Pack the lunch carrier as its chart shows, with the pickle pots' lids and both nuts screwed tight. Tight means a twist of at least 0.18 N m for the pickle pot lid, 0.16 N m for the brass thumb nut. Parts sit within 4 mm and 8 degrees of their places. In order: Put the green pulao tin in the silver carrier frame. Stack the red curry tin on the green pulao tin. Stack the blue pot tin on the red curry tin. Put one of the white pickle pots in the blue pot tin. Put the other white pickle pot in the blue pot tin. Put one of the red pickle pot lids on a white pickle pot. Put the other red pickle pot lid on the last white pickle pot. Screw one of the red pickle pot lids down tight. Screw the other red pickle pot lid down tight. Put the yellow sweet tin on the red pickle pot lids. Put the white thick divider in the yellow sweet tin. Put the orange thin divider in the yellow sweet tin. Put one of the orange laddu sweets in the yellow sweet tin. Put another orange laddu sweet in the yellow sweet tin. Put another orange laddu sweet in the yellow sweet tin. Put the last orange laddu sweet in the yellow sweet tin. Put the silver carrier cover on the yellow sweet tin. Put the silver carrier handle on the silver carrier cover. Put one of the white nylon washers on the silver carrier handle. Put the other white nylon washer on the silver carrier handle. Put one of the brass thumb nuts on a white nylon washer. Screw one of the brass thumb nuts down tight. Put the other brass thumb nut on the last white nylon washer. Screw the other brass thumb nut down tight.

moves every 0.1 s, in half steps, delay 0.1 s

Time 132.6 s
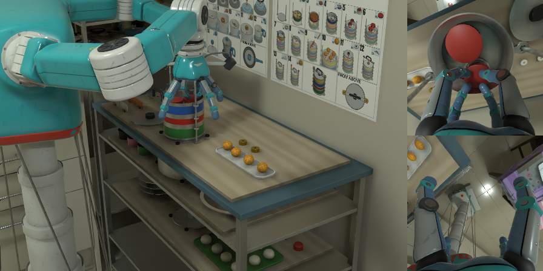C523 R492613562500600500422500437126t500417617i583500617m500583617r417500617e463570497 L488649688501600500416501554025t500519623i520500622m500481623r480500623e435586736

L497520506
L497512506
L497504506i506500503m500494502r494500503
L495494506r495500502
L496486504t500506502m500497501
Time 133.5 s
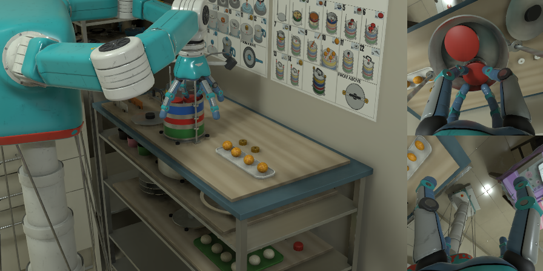C523 R492613563500600500422500437126t500417617i583500617m500583617r417500617e463570497 L488647689500600500417500555033t500525625i524500625m500478624r476500625e434584737

L500494500500496500500
L498490500500482500500
L496484498500466498500
L485482491500454498500
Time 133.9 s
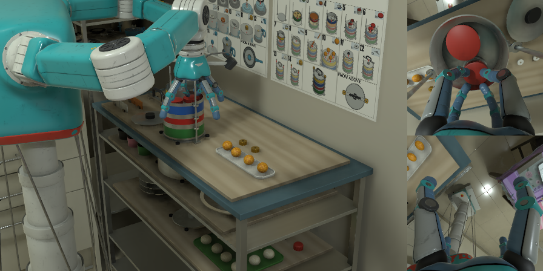C523 R492613563500600500422500437126t500417617i583500617m500583617r417500617e463570497 L488646689500600500412500547028t500521623i521500624m500479624r479500623e434584737

L471482483500446500500
L456484472500438500500
L447484465500434500500
L450486471500444500500
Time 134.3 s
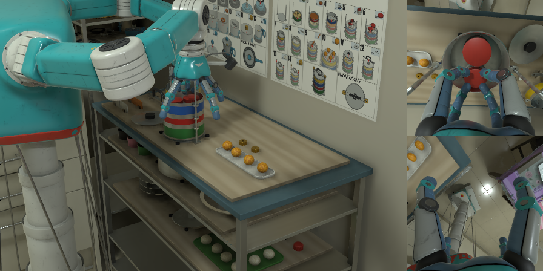C523 R492613563500600500422500437126t500417617i583500617m500583617r417500617e463570497 L481643684500600501400500505028t500521623i521500624m500479624r479500623e433582739

L464490479498452500500
L481494488498434500500
L494496495500412500500
L498496498500400498500e500496500
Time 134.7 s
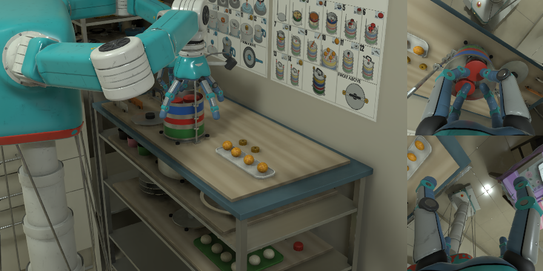C523 R492613563500600500422500437126t500417617i583500617m500583617r417500617e463570497 L475642681500600500409500458028t500521623i521500624m500479624r479500623e432582739

L498498500500398498500
L498496500500398500500
L498498500498398500500
L498496500498398498500
